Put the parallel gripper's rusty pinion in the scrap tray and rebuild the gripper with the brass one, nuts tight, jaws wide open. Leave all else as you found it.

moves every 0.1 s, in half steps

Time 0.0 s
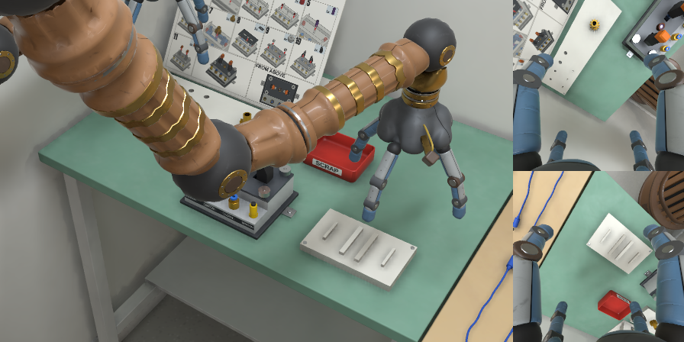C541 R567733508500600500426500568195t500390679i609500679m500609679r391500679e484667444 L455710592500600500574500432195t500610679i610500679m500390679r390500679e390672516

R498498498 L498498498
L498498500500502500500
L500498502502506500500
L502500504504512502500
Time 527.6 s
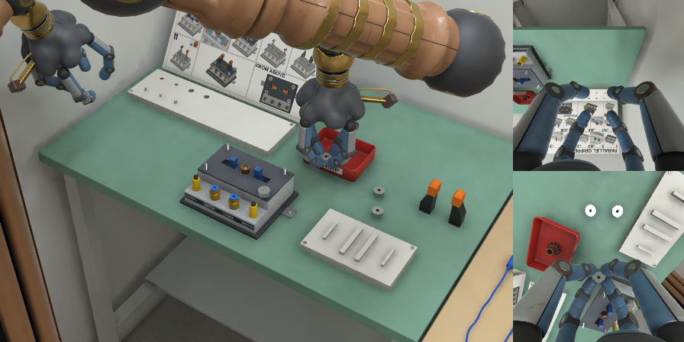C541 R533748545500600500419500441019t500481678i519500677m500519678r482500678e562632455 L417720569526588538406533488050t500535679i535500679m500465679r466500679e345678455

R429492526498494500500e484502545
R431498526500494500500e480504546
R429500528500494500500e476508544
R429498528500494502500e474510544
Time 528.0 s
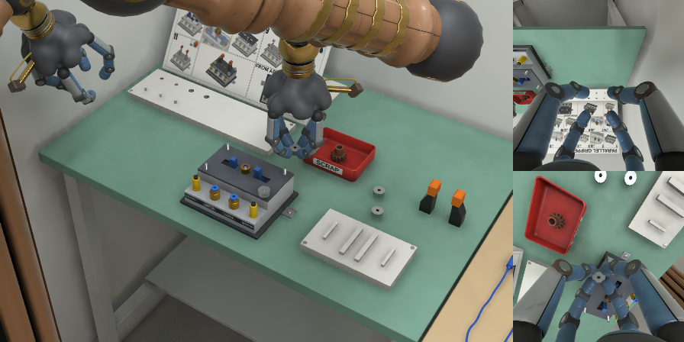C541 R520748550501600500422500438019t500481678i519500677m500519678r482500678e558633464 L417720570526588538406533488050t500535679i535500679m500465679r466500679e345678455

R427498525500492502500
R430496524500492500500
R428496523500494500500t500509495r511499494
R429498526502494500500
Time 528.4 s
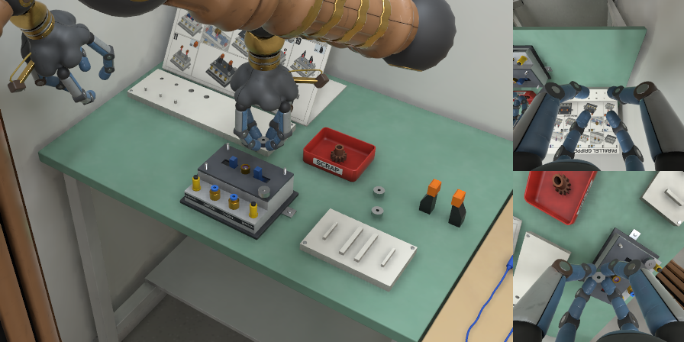C541 R503748557500600499426499433019t500481678i519500677m500519678r482500678e552636473 L417720569526588538406533488050t500535679i535500679m500465679r466500679e345678455

R429498528502494500500
R431498526500494500500e463504549
R440502523500494500500
R452508520502494500500
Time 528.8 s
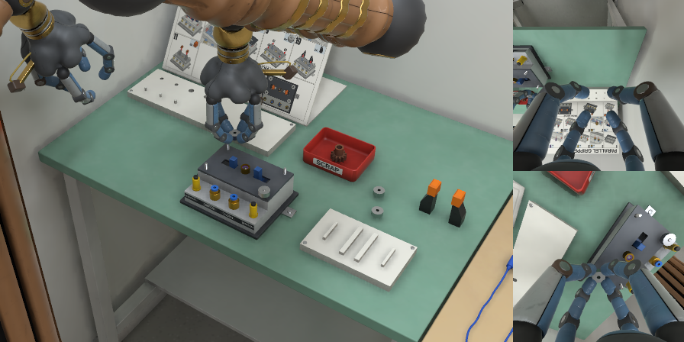C541 R489748563500600499429499430018t500481678i519500677m500519678r482500678e544637483 L417720570526588538406533488050t500535679i535500679m500465679r466500679e345678455

R473516510
R492516501
R500510496
hold
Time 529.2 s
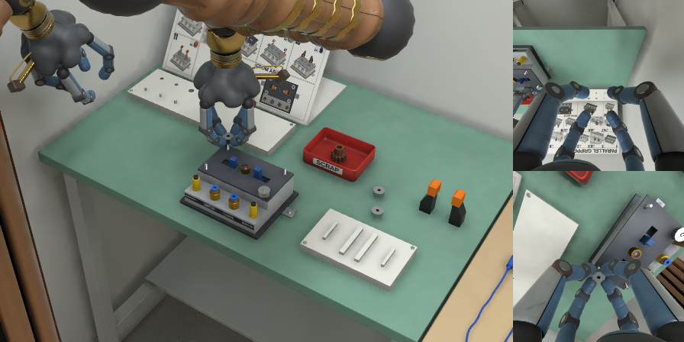C541 R487751564500600499430500429018t500481678i519500677m500519678r482500678e541639485 L417720570526588538406533488050t500535679i535500679m500465679r466500679e345678455

hold
hold
hold
R498498500
R498500500i490501495m499486493r511498494
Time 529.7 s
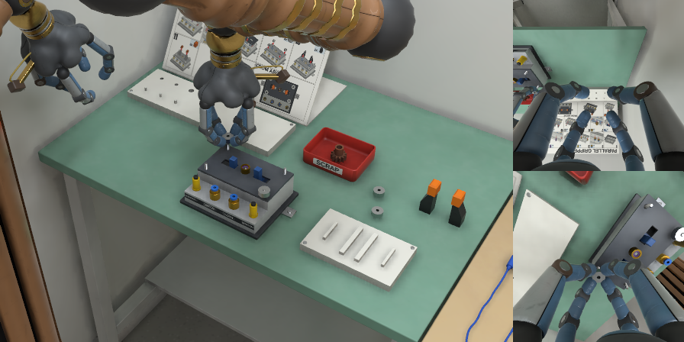C541 R487751564500600500430500429018t500481678i519500677m500519678r482500678e541639485 L417720570526588538406533488050t500535679i535500679m500465679r466500679e345678455

R498502500
R498502498
R498502498
R498504498
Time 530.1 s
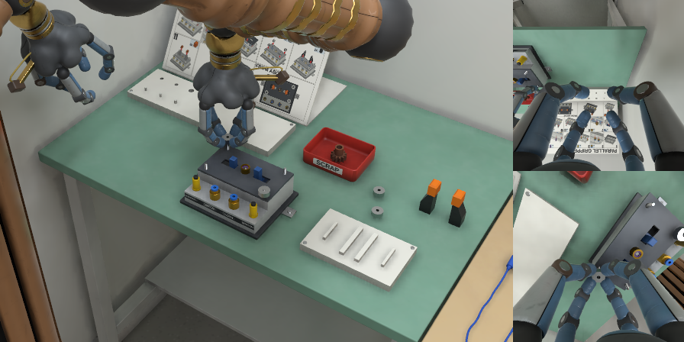C541 R486752564500600500430500429018t500481678i519500677m499519678r482499678e540640485 L417720570526588538406533488050t500535679i535500679m500465679r466500679e345678455

R500504498
R500504498i490499495m501486492r511500494
R500504498
R498504498
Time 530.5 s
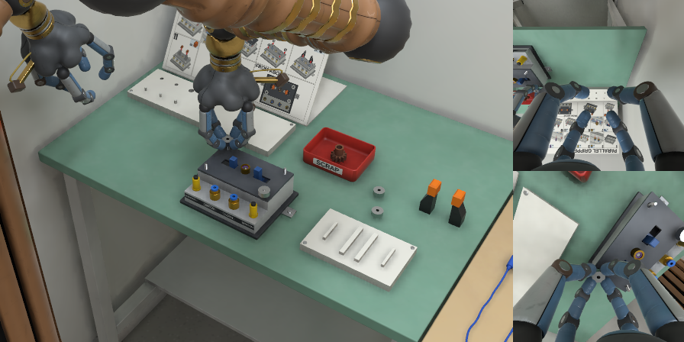C541 R486754564500600500430500429018t500481678i519499677m500519678r482499678e540640485 L417720570526588538406533488050t500535679i535500679m500465679r466500679e345678455

R500504498
R500504498
R500504500
R498504500
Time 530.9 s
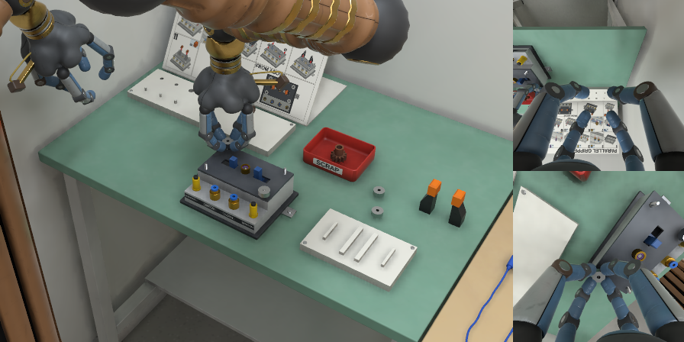C541 R486755564500600500430500429018t500481678i519499677m500519678r482500678e539641485 L417720570526588538406533488050t500535679i535500679m500465679r466500679e345678455

R498502498
R500502498
R500502500
R500502500
R500498498
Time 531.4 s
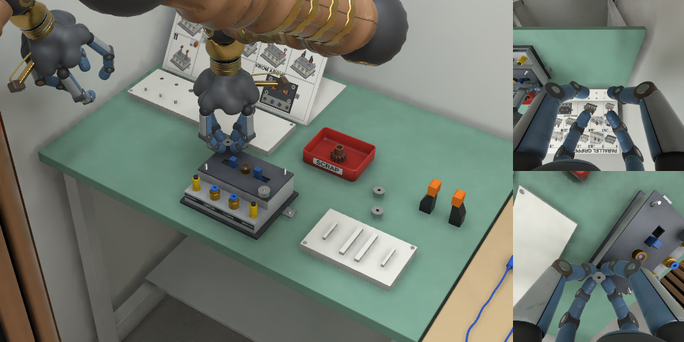C541 R486756564500600500430500429018t500481678i519499678m501519678r482500677e539641485 L417720569526588538406533488050t500535679i535500679m500465679r466500679e345678455

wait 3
Rt500510495i490501495r510498495
hold
Rt500511494i487501493m500484491r512498494
R498500500
R498500500500508500500t500512494r513498493
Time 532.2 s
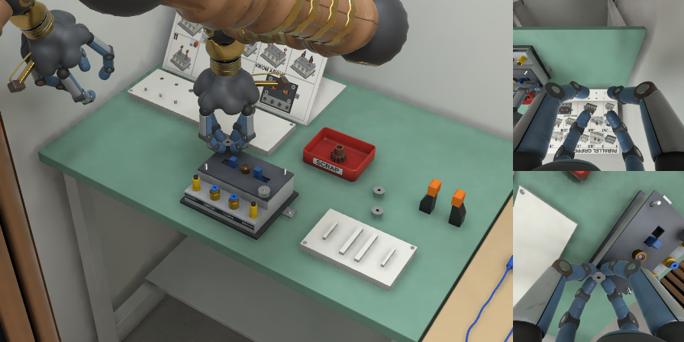C541 R486756564500600500430500429018t500481678i519499678m501519678r482500677e539641485 L417720570526588538406533488050t500535679i535500679m500465679r466500679e345678455

R500498500500528500500
R500498500500552500500
R500500500500576500500
R500498498500592500500e488534479
